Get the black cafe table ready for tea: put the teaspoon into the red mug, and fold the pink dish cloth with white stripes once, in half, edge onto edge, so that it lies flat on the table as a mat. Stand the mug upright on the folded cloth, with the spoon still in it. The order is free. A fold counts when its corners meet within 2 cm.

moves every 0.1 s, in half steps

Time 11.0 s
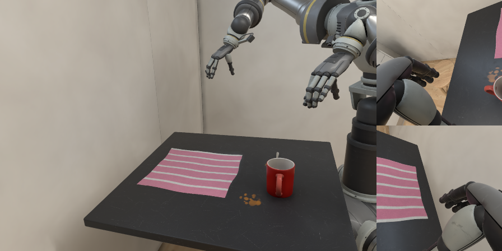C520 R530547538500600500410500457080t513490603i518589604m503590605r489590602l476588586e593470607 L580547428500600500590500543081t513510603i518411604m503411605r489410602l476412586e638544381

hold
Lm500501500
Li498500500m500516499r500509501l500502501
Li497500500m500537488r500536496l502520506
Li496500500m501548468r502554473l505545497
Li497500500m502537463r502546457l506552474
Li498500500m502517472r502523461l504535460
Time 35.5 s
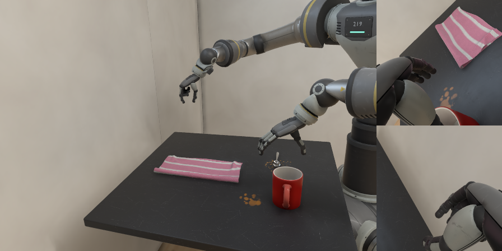C520 R495576558500600500400500491018t513518605i513561605m505536562r492534555l482533551e582527607 L561589441500600500596500473081t513517599i518404600m503403601r489403598l477406581e634531376

L501506444
L501516440
L500530454
L501540474
L499544488
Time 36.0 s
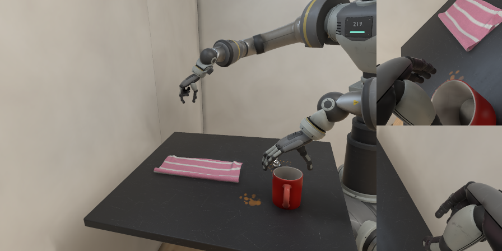C520 R495576558500600500400500491018t513518605i513561605m505536562r492534555l482533551e582527607 L561596430500600500596500473081t513517599i518404600m503403601r489403598l477406581e641530373

L500540496
L500532502e494510506
L500522502
L500510500
hold
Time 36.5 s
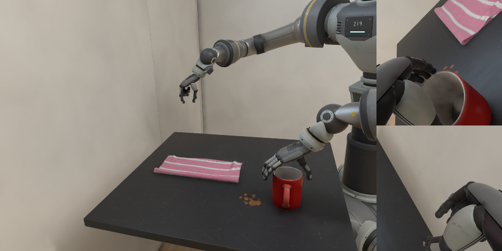C520 R495576558500600500400500491018t513518605i513561605m505536562r492534555l482533551e582527607 L561602430500600500596500473081t513517599i518404600m503403601r489403598l477406581e641533375

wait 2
Lt500497502i500503502m500503502r500504502l500504503
Lt500494504i500506504m500507504r500508504l500507505
Lt500491505i500509505m500510504r500511504l500509506
Lt500490504i500511504m500511503r500511502l500509506
Lt500489502i500512502m500511501r500511501
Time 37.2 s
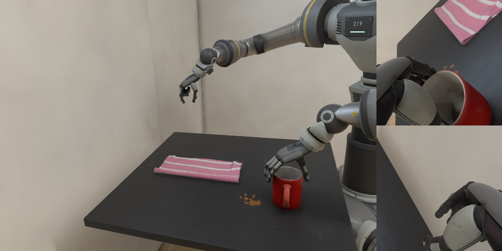C520 R495576558500600500400500491018t513518605i513561605m505536562r492534555l482533551e582527607 L561602430500600500596500473081t512510603i517412605m504412605r490413602l477415587e641533375

Lt500501500i500503501m500511500r500510500l500504503
Lt500496501i500503501m499500500r500503500
Lt500494501i500504501m500498500
Lt501487503i500507501r500499500l500501501
Lt501490503i500505501m500501500r500501500l500502501
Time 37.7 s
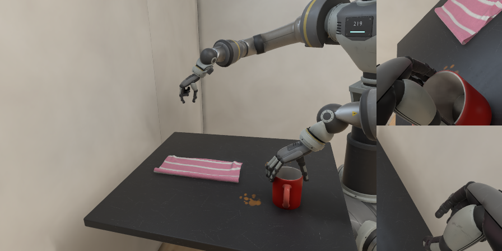C520 R495576558500600500400500491018t513518605i513561605m505536562r492534555l482533551e582527607 L561602430500600500596500473079t512507604i518416605m503417605r490420602l477419589e641533375

Li500505501
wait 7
Lt500496501i500502500
Lt500501500i500500501m500500501
L498498502i500499500m500499500r500499500
L498494502t500501500l500499500
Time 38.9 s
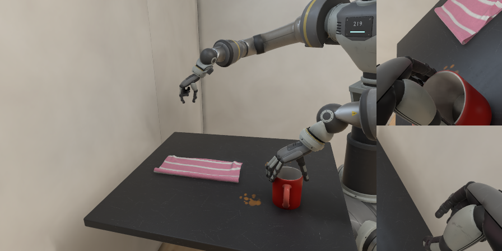C520 R495576558500600500400500491018t513518605i513561605m505536562r492534555l482533551e582527607 L561601430500600500596500473081t512510603i518413605m503417606r490421602l477421590e641533375

L500494500i500501500m500498499r500498500l500498499
Lt500499500m500498500r500498500
Lt500499500i500498499m500498500r500498500l500498499
hold
Lt501499500i500497499m500502500r500501500l500503502
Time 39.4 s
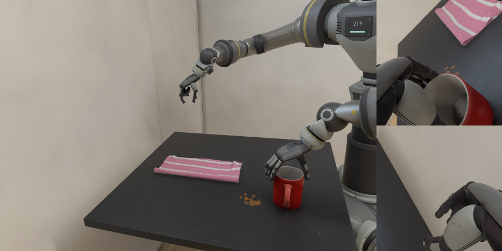C520 R495576558500600500400500491018t513518605i513561605m505536562r492534555l482533551e582527607 L561601430500600500596500473081t512512602i518415606m503415605r489419602l477419589e641532375

Lm500506500r500504500
Lm500505500l500502501
Lt500501500m500505500r500504500l500501500
Lt500502500m500505500
Lt500496501i500502501m500501500r500499500l500498499
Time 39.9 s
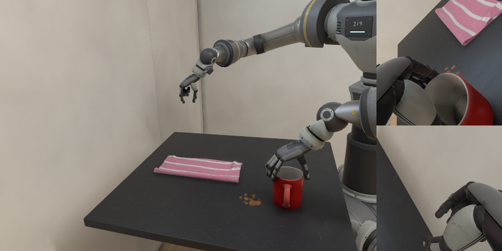C520 R495576558500600500400500491018t513518605i513561605m505536562r492534555l482533551e582527607 L561601430500600500596500473081t513512602i518414605m503421605r490424602l477423591e641532375

Lt500482503i499509502m500504500
Lt501468503i499515503m500507500
Lt501468501i499516502m500510499
Lt501468502i500518502m501517498
Lt501467502i500522500r500504500l500503502
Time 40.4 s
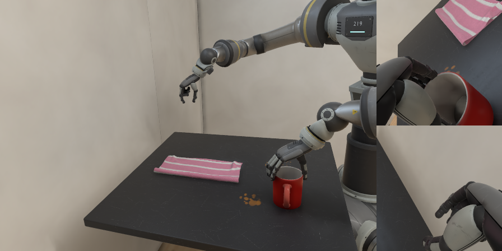C520 R495576558500600500400500491018t513518605i513561605m505536562r492534555l482533551e582527607 L561601430500600500596500473073t513504604i517418606m503421605r489422602l477420590e641532374

Li500520500r500505500l500505502
Lt500465501i499517500
L498498502
L496488504r500504500
L492472506
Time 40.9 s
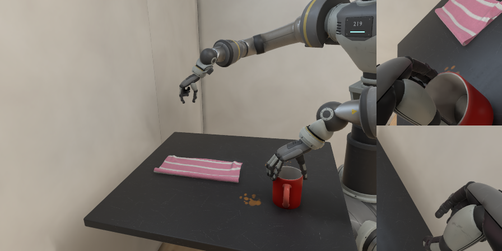C520 R495577558500600500400500491018t513518605i513561605m505536562r492534555l482533551e582527607 L561600430500600500596500473073t513506605i518420606m503421605r489425602l477427592e641532374

L487452513
L477442523
L460452540
L447468553
L437484563e422502538
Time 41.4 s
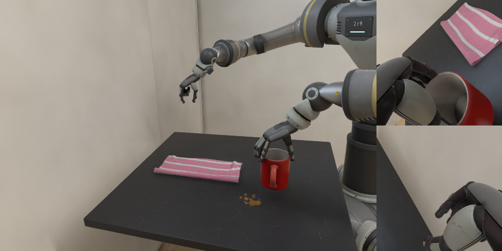C520 R495576558500600500400500491018t513518605i513561605m505536562r492534555l482533551e582527607 L553589438500600500596500473073t513506605i518420606m503421605r489426602l477427592e631530378

R500500502 L433492567e418504548
L431496570e421508556
L431496570e427508560
L431496568t500466501r501504500e429506564
L431496568e433504567
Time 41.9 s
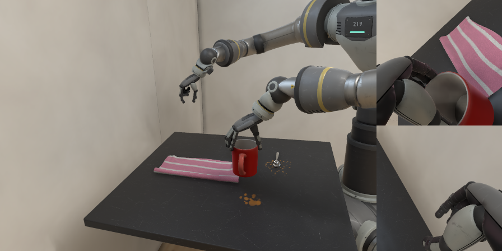C520 R495576559500600500400500491018t513518605i513561605m505536562r492534555l482533551e582526608 L534588457500600500596500473073t513506605i518420606m503421605r489426602l477427592e610531393

L431496570e438502573
L431496570e442500577
L431498568e446500581
L433500567e452500585
L437504565502500500500e458500588
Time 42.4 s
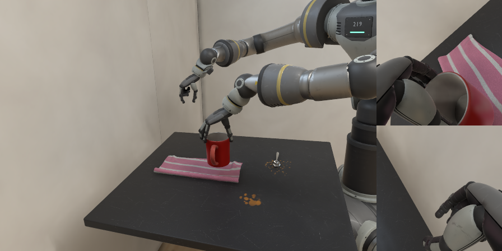C520 R495576558500600500400500491018t513518605i513561605m505536562r492534555l482533551e582526608 L516588475500600500596500473073t513506605i518420606m503421605r489426602l477427592e594532414

L441510561t499467501e464502588
L447518553e472506588
L454524544
L466522534
L477518525
